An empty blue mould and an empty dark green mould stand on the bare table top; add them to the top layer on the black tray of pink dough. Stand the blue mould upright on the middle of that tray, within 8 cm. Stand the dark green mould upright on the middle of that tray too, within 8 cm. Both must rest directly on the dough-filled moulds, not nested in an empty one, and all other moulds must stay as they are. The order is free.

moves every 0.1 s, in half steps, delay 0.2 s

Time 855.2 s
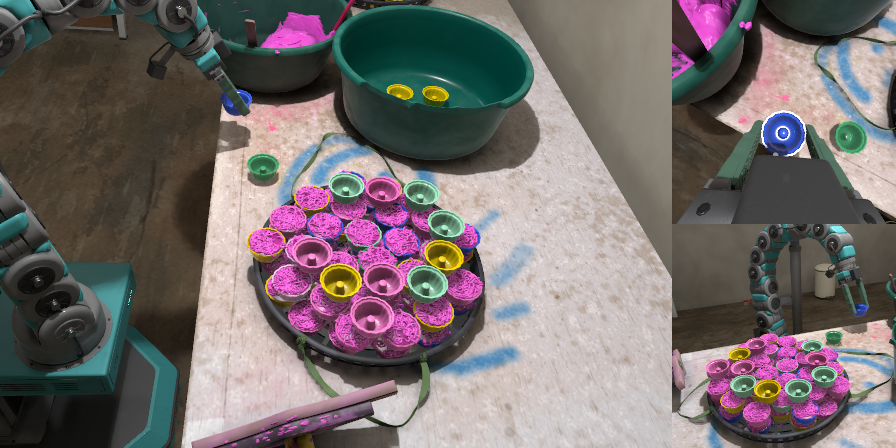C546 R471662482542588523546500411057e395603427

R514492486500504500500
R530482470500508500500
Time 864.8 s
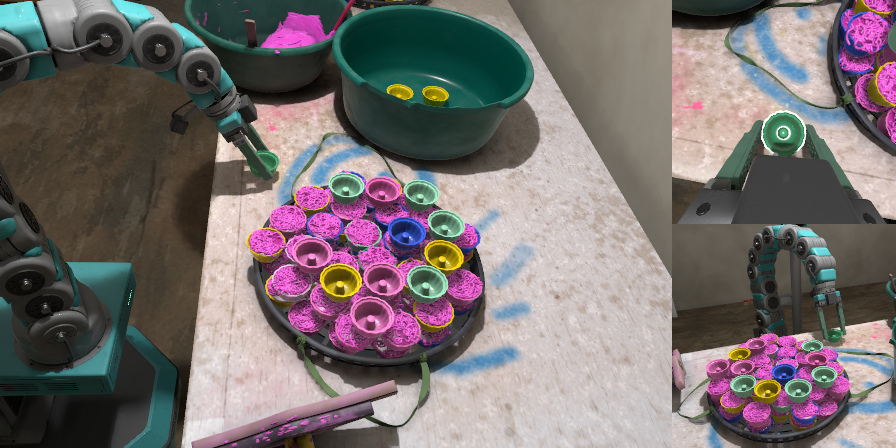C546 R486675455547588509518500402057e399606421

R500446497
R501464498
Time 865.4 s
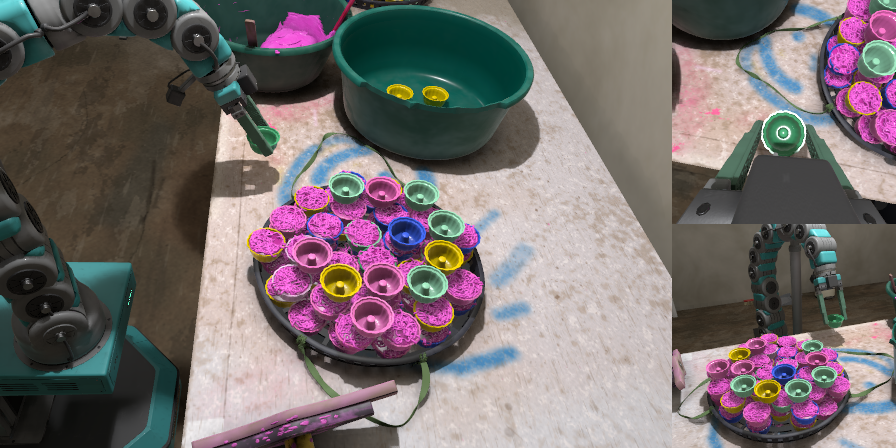C546 R486662454547588509518500402057e399602420

R511490486500504500500
R525482469500508500500
R541474451500514500500
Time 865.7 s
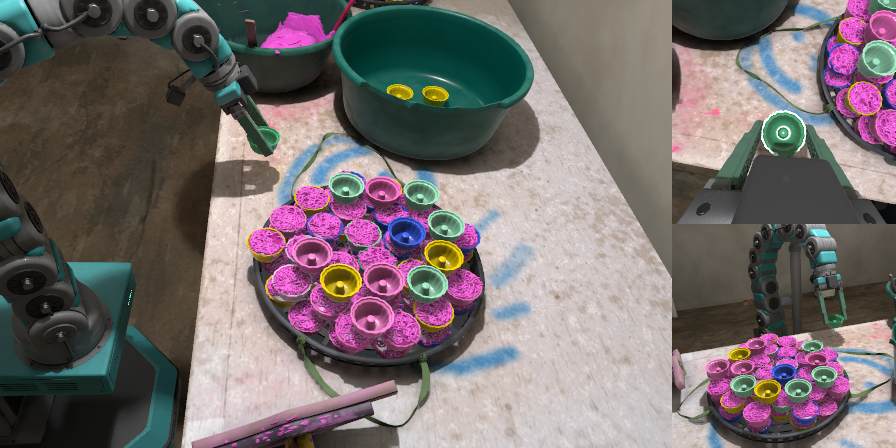C546 R486662454547588509518500402057e399602420

R553466435500520500500
R562466424500522500500
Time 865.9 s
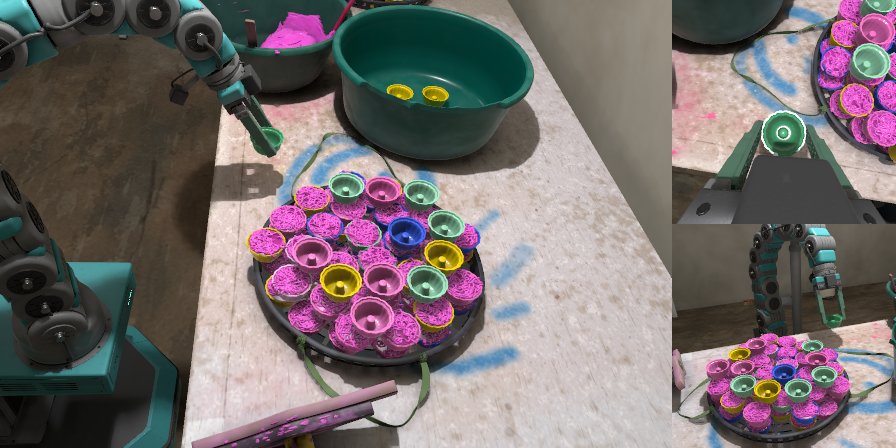C546 R489660451547588507515500401057e401602420

R565470421498522499500
R566472420500524497500
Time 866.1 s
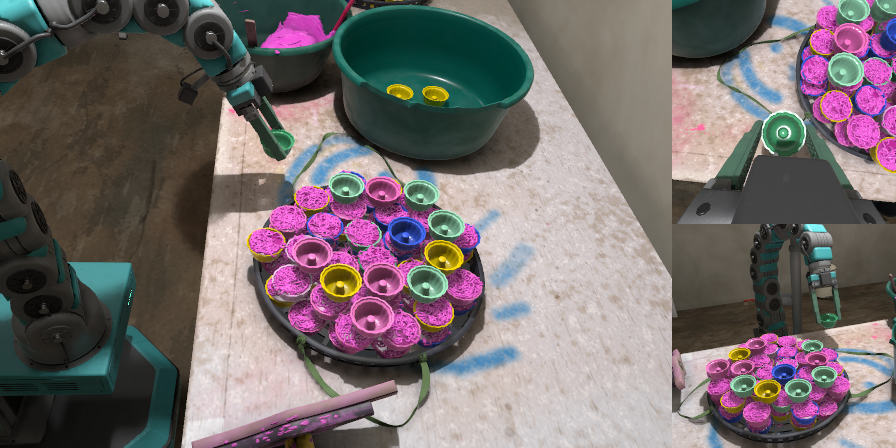C546 R494656445547588504508500400057e405601419

R565478419498524499500
R565486419498524499500
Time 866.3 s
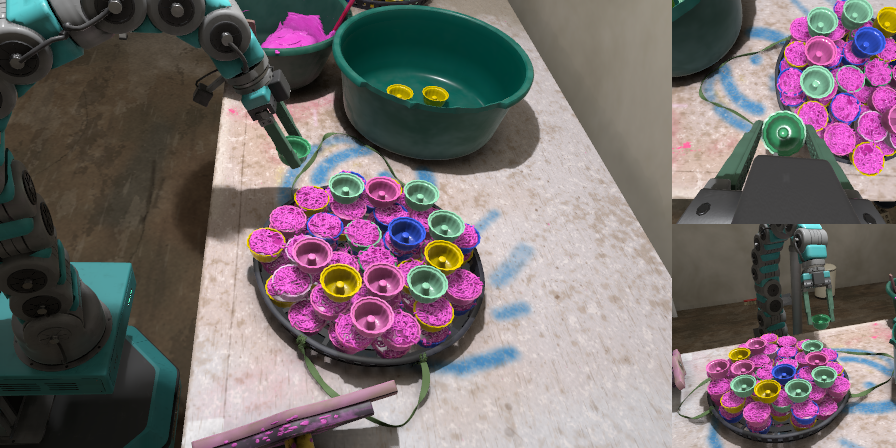C546 R503652434547588499498501400057e415600417

R563494417497524497500
R562500419498522499500
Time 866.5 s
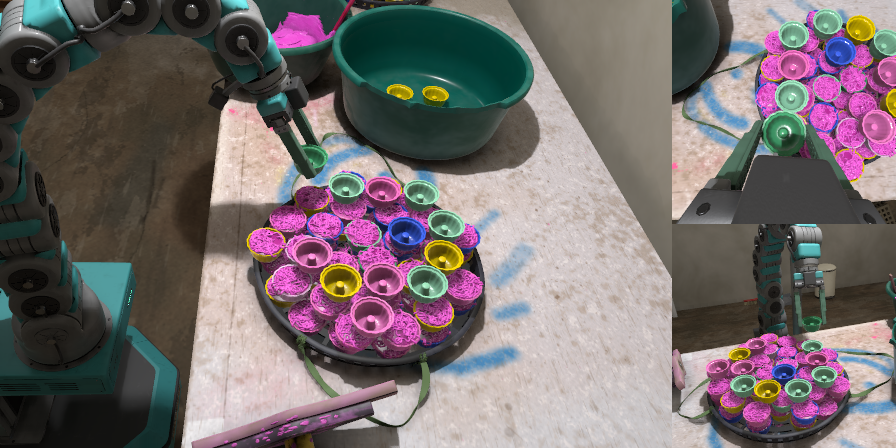C546 R511650425547588495489500401057e421600415

R560508425498518499500
R550520440500510497500
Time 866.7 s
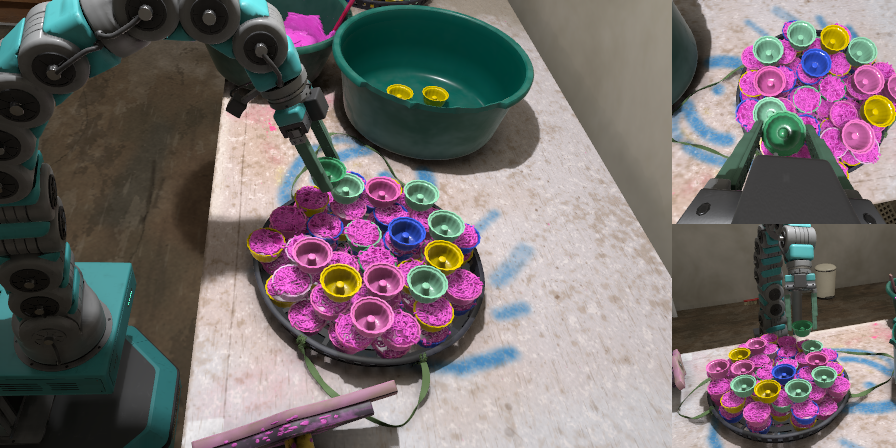C546 R518650416546588491480500402057e429601414

R537534455
R516536474
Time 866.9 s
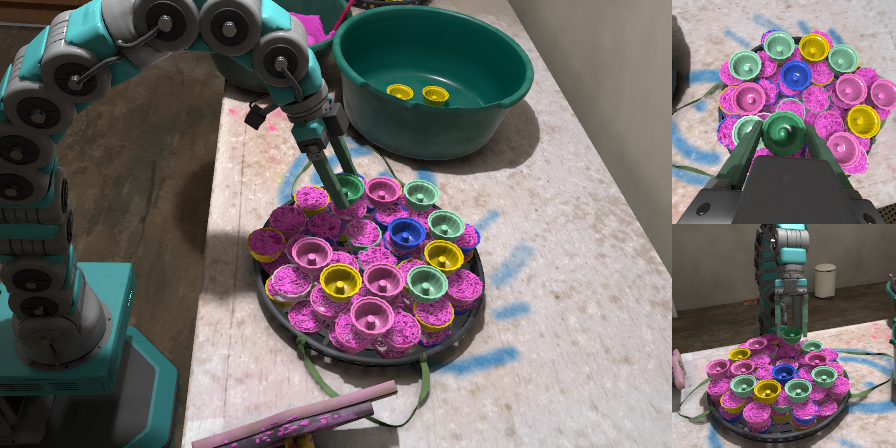C546 R524651409546588488475500403057e434603411

R504532493
R497524500
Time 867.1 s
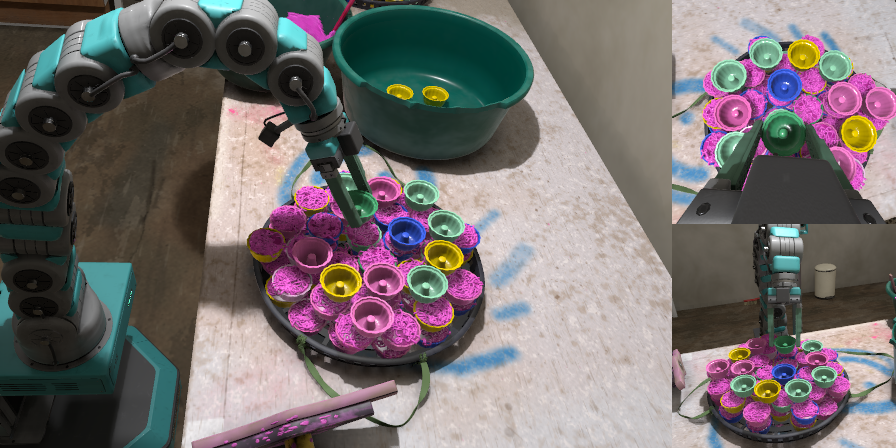C546 R528655404546588488474500403057e436604409

R497522500
R498514499e501506493
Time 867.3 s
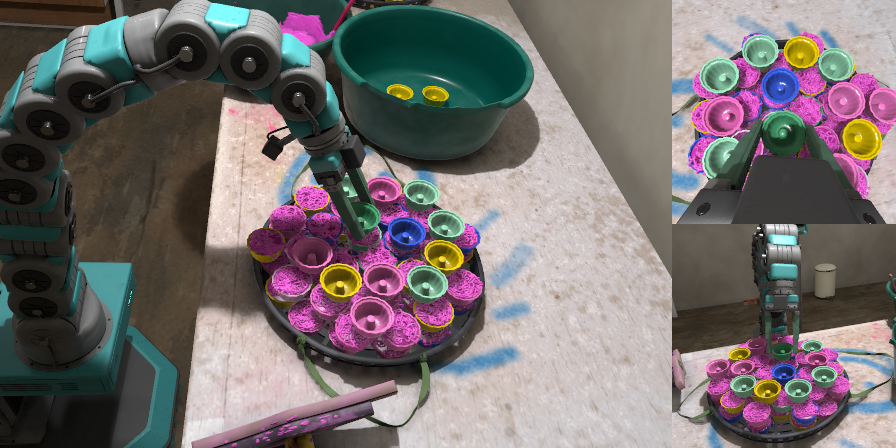C546 R528658404546588488474500403057e435604409

R498508499e501504493
hold
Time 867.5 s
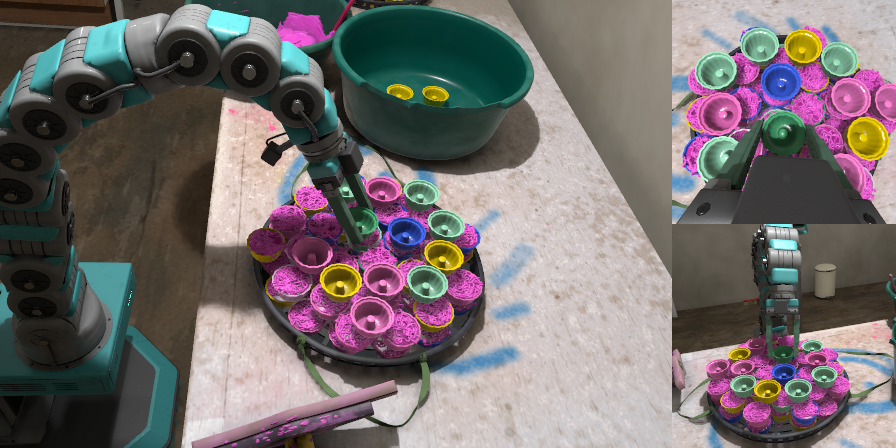C546 R528661404546588488474500403057e435605409

hold
hold
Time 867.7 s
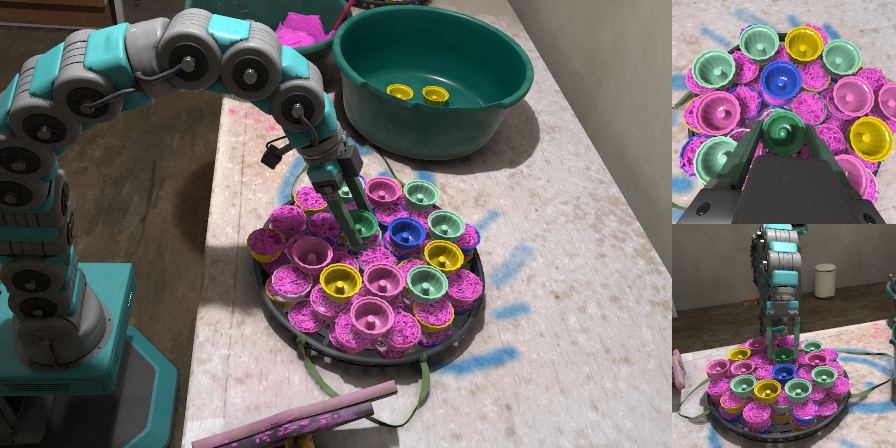C546 R528661404546588488474500403057e435605408

R498502499500500500514
R498502499500500500513
hold
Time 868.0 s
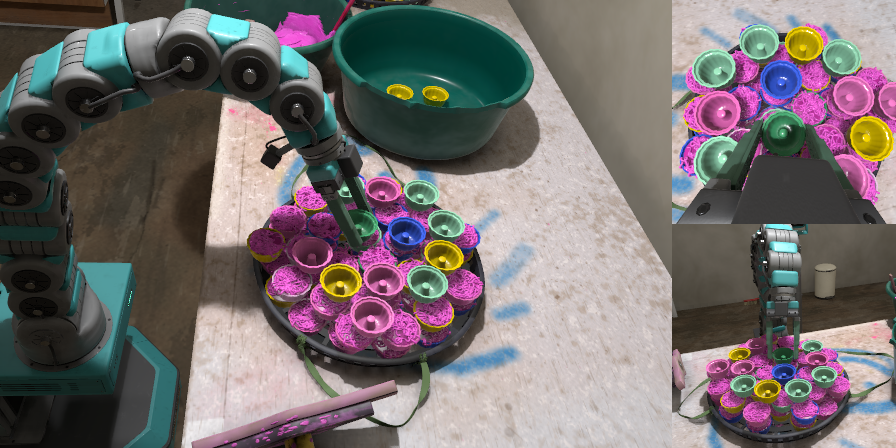C546 R528661404547588488474500403057e435605408

hold
hold
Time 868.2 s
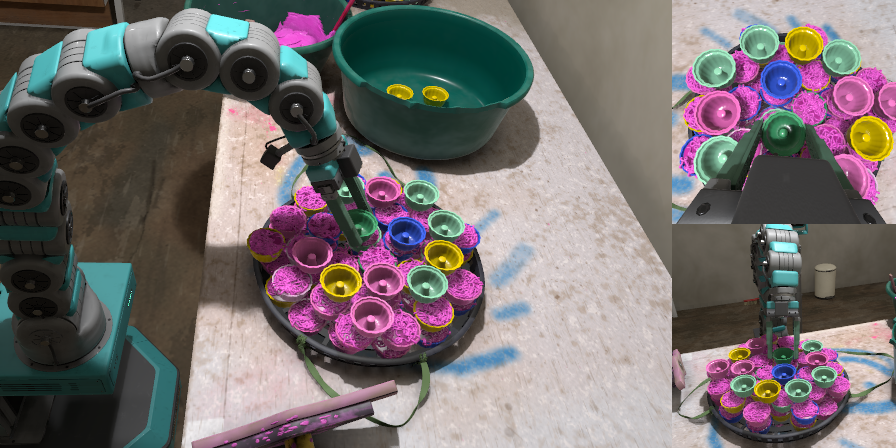C546 R527662404547588488474500403061e434605409

R498498499
R498490499
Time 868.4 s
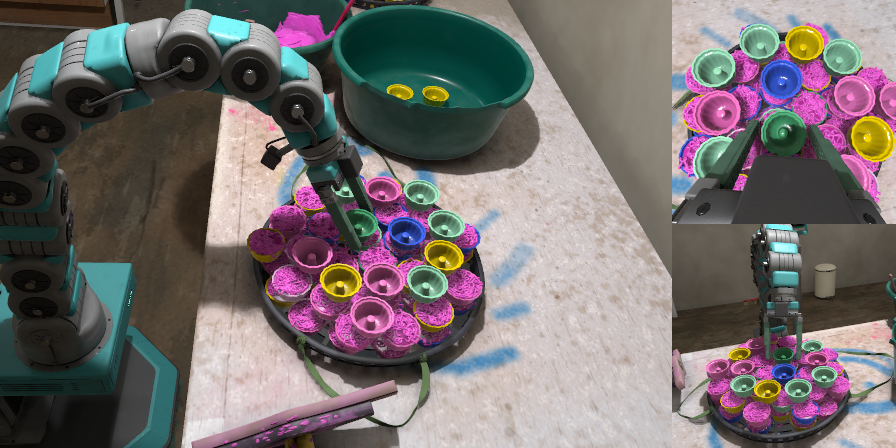C546 R528662405547588488474500403070e434605409

R496476499
R489456501
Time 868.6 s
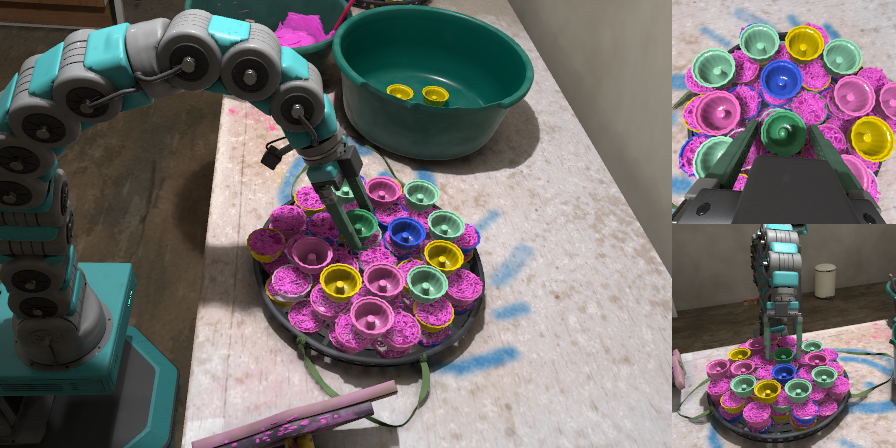C546 R527661405546588488474500403070e435605409

R479438503
R460434508500500500510
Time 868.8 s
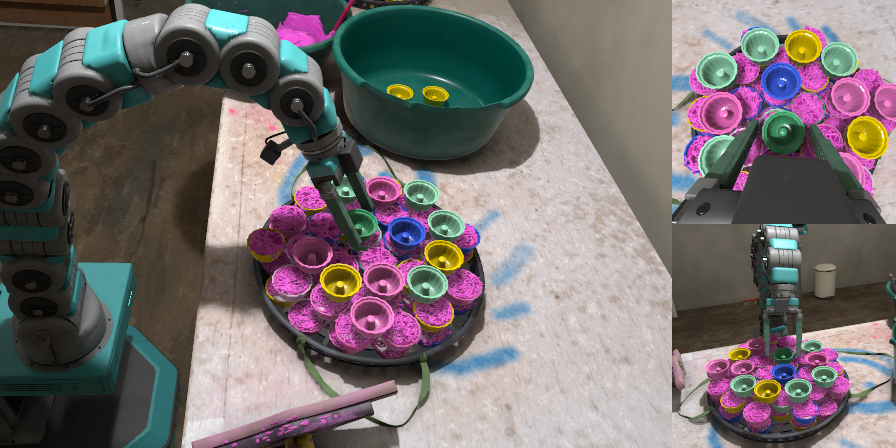C546 R527656405547588488474500403070e434604409

R443440513
R433456515
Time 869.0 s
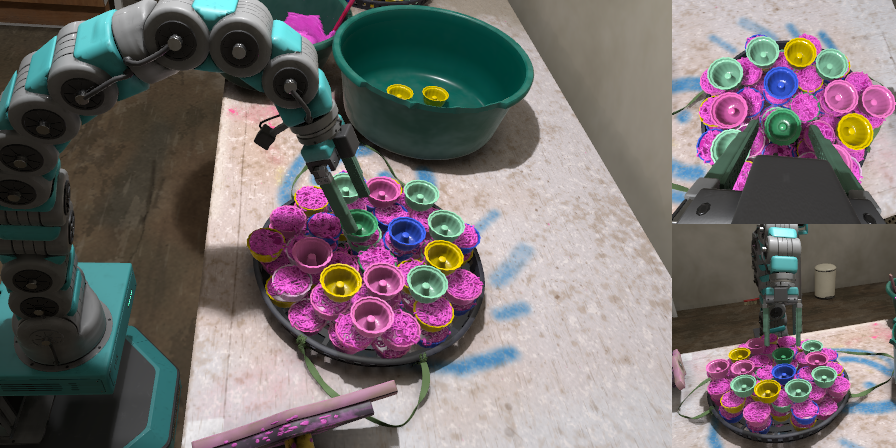C546 R524651405547588488474500403070e433603409

R436472515
R447482511
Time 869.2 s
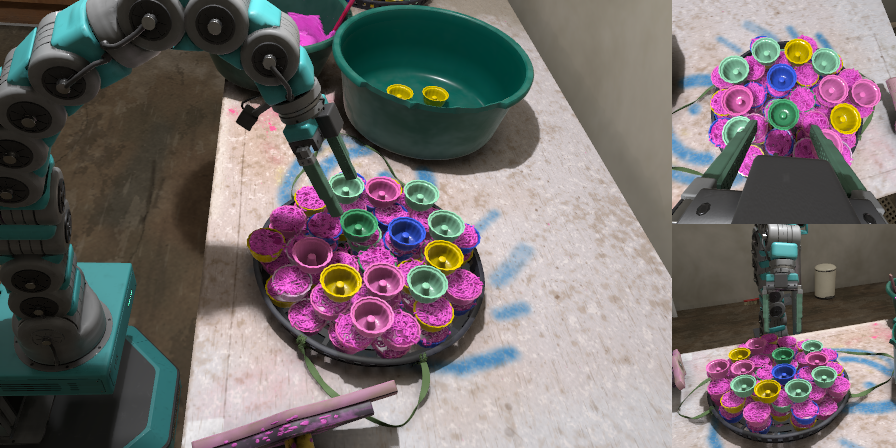C546 R517645407547587488474500403078e428601410

R462488508
R481494505
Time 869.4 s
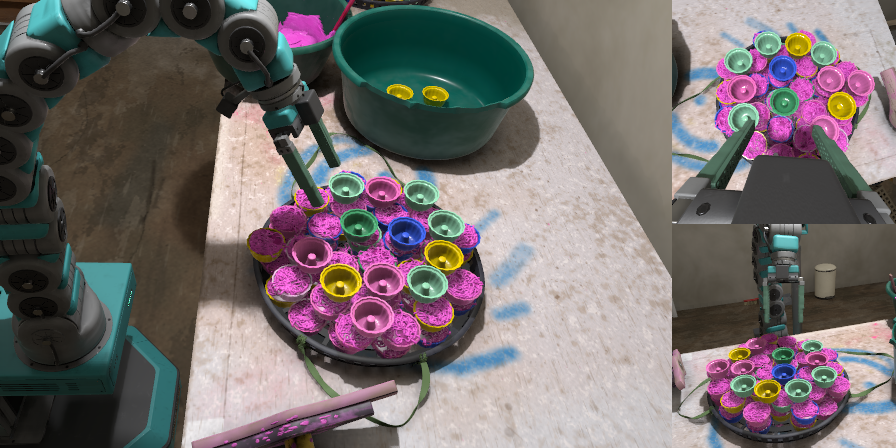C546 R509642409547587488474500403080e419599411

R492498501
hold
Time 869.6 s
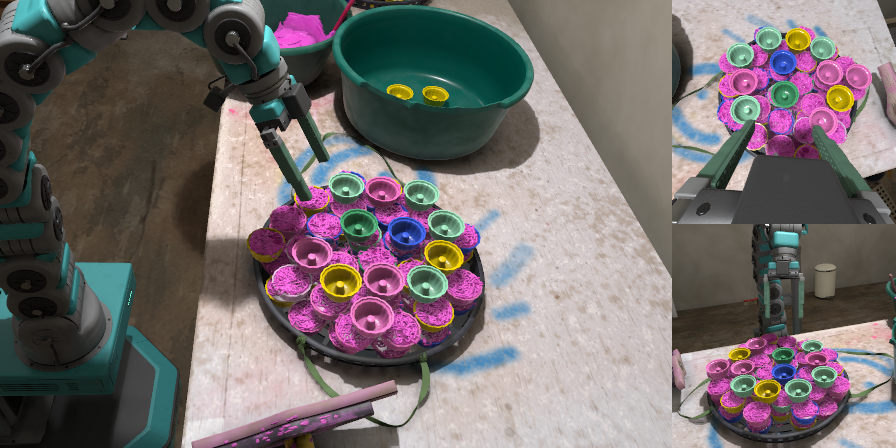C546 R507642410547587488474500403080e417598412

hold
hold
